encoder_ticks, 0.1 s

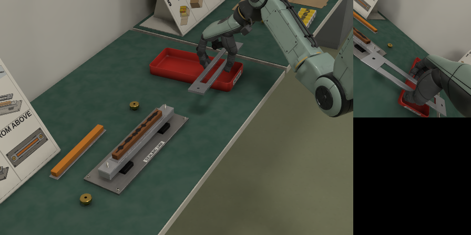R joints 16 12 103 21 -85 -33, 618 -63 949, 0 0 -100, 94 35 0, 42, tips 20 24 149, 31 86 150, 8 86 150, -14 51 67. Torso joints 740. Camera -263 871 1737, 60 -52 -61, -68 -74 -4
2233,2188,3224,2291,1079,1674,42,20,24,149,31,86,150,8,86,150,-14,51,67,740

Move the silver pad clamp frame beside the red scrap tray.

2276,2209,3197,2311,1071,1635,28,21,46,144,30,76,148,8,76,147,-14,51,67,740
